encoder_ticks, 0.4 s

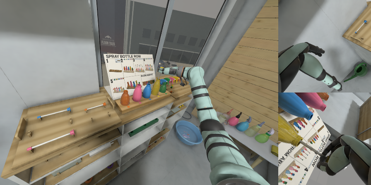R joints 47 65 22 75 120 -74 -97, 658 -501 221, 97 -13 -23, 15 99 8, 0, tips 15 30 90, 16 45 92, 6 37 57. L joints 34 112 34 103 150 -122 74, 411 372 336, 0 0 -100, -100 0 0, 81, tips 13 10 103, 18 -89 104, 3 -90 105. Torso joints 131. Base. Head -31 19. Camera 226 -49 415, 68 -49 -55, -50 -85 15
2579,2784,2298,2896,3413,1211,942,0,15,30,90,16,45,92,6,37,57,2436,3322,2434,3224,3750,656,2892,81,13,10,103,18,-89,104,3,-90,105,131,0,0,2048,1691,2268

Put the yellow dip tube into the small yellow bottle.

2517,2731,2328,2920,3401,1228,890,0,15,32,89,17,41,90,5,37,56,2436,3322,2434,3224,3750,656,2892,81,13,10,103,18,-89,104,3,-90,105,131,0,0,2048,1691,2268
